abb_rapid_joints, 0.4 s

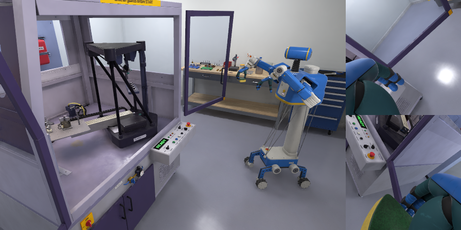R joints 79 84 -50 129 -100 84 -115, 496 -204 451, 0 0 -100, 100 0 0, 38, tips 16 18 125, 21 71 126, 4 71 126. L joints 35 80 5 118 105 -90 1, 448 276 485, 0 0 -100, -70 72 0, 96, tips 15 9 124, 21 -103 125, 4 -102 125. Torso joints 629. Base. Camera 1286 2014 1075, -2 -90 -43, -100 2 -1
T_ROB_R: MoveAbsJ [79.0,83.7,-50.2,128.8,-100.3,84.5,-114.5], vmax, fine, tool0;
T_ROB_R: g_MoveTo 37.8;
T_ROB_R: Set_thumb [15.6,18.1,125.0];
T_ROB_R: Set_index [20.7,70.9,125.7];
T_ROB_R: Set_middle [3.7,71.0,126.1];
T_ROB_L: MoveAbsJ [35.5,79.9,5.4,117.9,104.9,-89.8,0.6], vmax, fine, tool0;
T_ROB_L: g_MoveTo 96.0;
T_ROB_L: Set_thumb [15.1,8.8,124.1];
T_ROB_L: Set_index [21.5,-102.6,124.9];
T_ROB_L: Set_middle [3.7,-102.2,125.0];
Set_torso [629.3];
Set_base [0.0,0.0,0.0];

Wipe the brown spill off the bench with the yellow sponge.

T_ROB_R: MoveAbsJ [79.1,83.3,-50.3,128.6,-100.4,84.7,-114.4], vmax, fine, tool0;
T_ROB_R: g_MoveTo 22.8;
T_ROB_R: Set_thumb [15.2,26.2,123.9];
T_ROB_R: Set_index [20.7,67.2,125.5];
T_ROB_R: Set_middle [4.4,66.2,124.8];
T_ROB_L: MoveAbsJ [35.3,79.9,5.6,117.8,104.8,-89.7,0.4], vmax, fine, tool0;
T_ROB_L: Set_thumb [15.1,8.2,124.7];
T_ROB_L: Set_index [21.4,-102.6,124.9];
T_ROB_L: Set_middle [3.8,-102.4,125.0];
Set_base [-78.0,-75.2,-6.1];
